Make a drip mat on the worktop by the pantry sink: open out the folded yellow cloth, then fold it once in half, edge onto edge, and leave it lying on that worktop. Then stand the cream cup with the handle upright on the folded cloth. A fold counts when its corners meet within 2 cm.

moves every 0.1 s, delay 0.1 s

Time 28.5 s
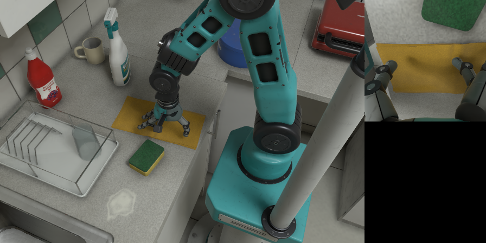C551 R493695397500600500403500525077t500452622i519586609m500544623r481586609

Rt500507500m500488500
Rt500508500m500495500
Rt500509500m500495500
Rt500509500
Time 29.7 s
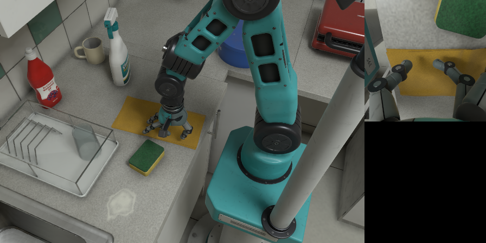C551 R496697395500600500403500525033t500473621i519585609m500521622r481585609

R501512501
R501509500500500499500
hold
hold
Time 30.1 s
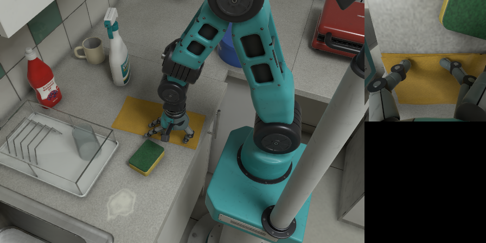C551 R497703396500600500403500525041t500471622i519586608m500527623r481586608

R500500500
hold
Rt500501500m500499500
Rt500505500m500496500
Rt500508500m500492500
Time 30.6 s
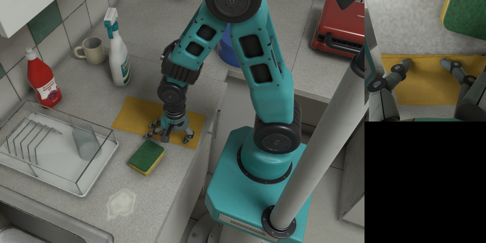C551 R497703396501600500403501525041t500472622i519586608m500527623r481586608

Rt500511500m500489500
Rt500504499m500494499
Rt500515495i500496503m500479492r500496503
Rt500524490i500495504m500467483r500495504
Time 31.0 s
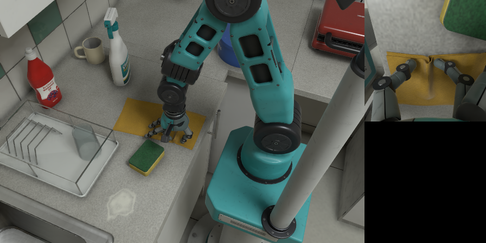C551 R497703396501600500403501525023t500480621i519586609m500518622r481586609

Rt500525488i500495504m500468481r500495504
Rt500517493i500495504m500482491r500495504
Rt500512495i500495504m500488495r500495504
Rt500508498i500494504m500493499r500494504
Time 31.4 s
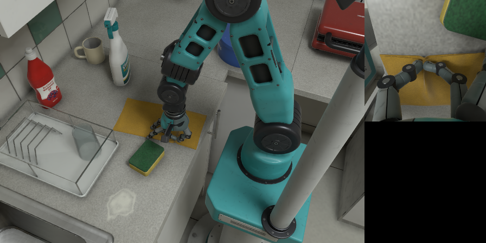C551 R497703396501600500403501525000t500490619i519580614m500503617r481580614

Rt500505499i500494504m500496500r500494504
Rt500503499i500494504m500499501r500494504
Rt500503500i500494503m500501502r500494503
Rt500502500m500503502
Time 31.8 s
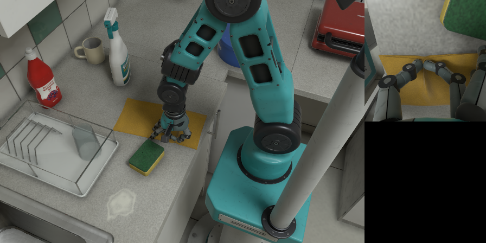C551 R497703396501600500403501525000t500490620i519573618m500504619r481573618

Rt500501501i500499500m500503502r500499500
Ri500504498r500504498
Ri500507496m500502501r500507496
Ri500507496r500507496
Ri500507496r500507496
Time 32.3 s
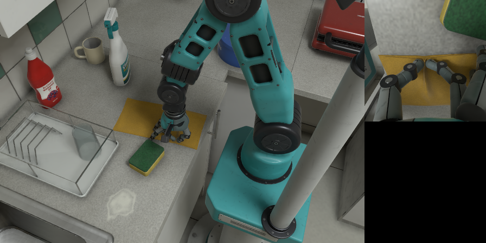C551 R497703396501600500403501525002t500490621i519573618m500507622r481573618

Rt500499500i500506496m500501501r500506496
Ri500504497r500504497
Ri500504497m500501501r500504497
hold
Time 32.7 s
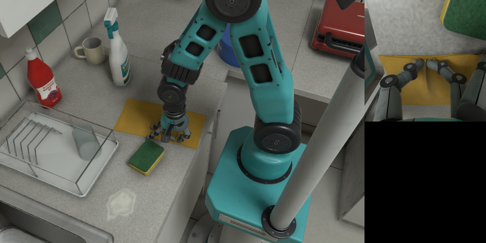C551 R497703396501600500403501525004t500490621i519580614m500509622r481580614

Rt500499500m500502500
R500499500t500494501i500503497m500507501r500503497
R500497500t500488501i500503497m500512501r500503497
R500496500t500486500i500503497m500513500r500503497
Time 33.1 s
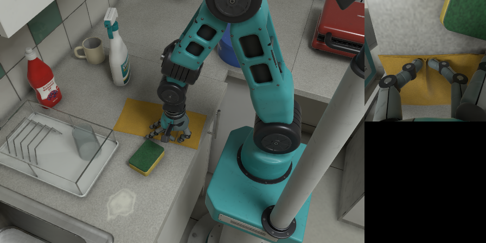C551 R497703396501600500403501525010t500487621i519583612m500512623r481583612

R500496500
R500495500t500494500
R500494500t500497500
R500493500
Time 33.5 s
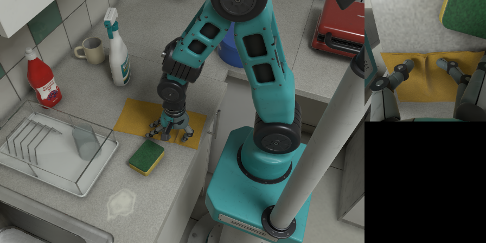C551 R497701396501600500403501525032t500476622i519582612m500523623r481582612

R500493500
R500494500
R499495500
R500497500
